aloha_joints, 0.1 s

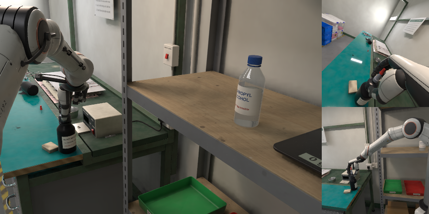R joints -103 52 65 38 29 -55, -234 793 167, -21 8 -97, -47 87 17, 34, tips 24 42 175, 35 96 177, 9 97 177, -14 57 83, -30 58 75. Torso joints 531. Camera 368 -183 625, -20 91 -36, 97 23 3
[-1.805, 0.908, 1.133, 0.657, 0.508, -0.959, 0.25, 0.024, 0.042, 0.175, 0.035, 0.096, 0.177, 0.009, 0.097, 0.177, -0.014, 0.057, 0.083, -0.030, 0.058, 0.075, 0.531]

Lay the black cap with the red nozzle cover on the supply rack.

[-1.808, 0.938, 1.134, 0.656, 0.501, -0.960, 0.14, 0.024, 0.065, 0.168, 0.032, 0.083, 0.174, 0.008, 0.082, 0.172, -0.015, 0.058, 0.081, -0.030, 0.059, 0.072, 0.529]
